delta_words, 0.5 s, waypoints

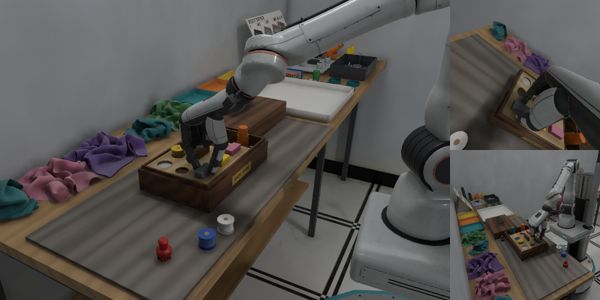R -46 440 817, 0 100 0, -87 0 50, 8, tips 22 46 177, 22 87 178, 10 64 89, -15 60 80, -31 60 72. Camera 536, 0 44 90, 100 -1 0

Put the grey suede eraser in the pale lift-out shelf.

R right 0 tipaway 0 open 1t500499500i500501500m500500500r500500500l501499501
